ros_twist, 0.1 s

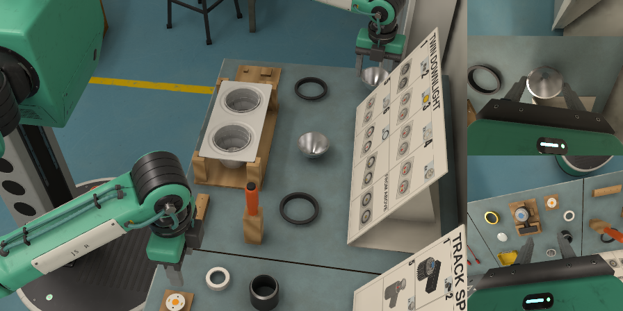R 501 -473 1032, 0 0 -100, 0 100 0, 50. L 806 250 859, 0 0 -100, 98 -17 0, 75. Base. Camera 738 -957 1868, -18 65 -74, 98 19 -6

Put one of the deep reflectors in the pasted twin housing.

right_twist: {linear: {x: 0.000, y: 0.000, z: 0.000}, angular: {x: 0.00, y: 0.00, z: 0.00}}
right_gripper: {position: 0.050}
left_twist: {linear: {x: -0.001, y: -0.009, z: 0.031}, angular: {x: 0.00, y: 0.00, z: 0.00}}
left_gripper: {position: 0.073}
cmd_vel: {linear: {x: 0.000, y: 0.000}, angular: {z: 0.00}}
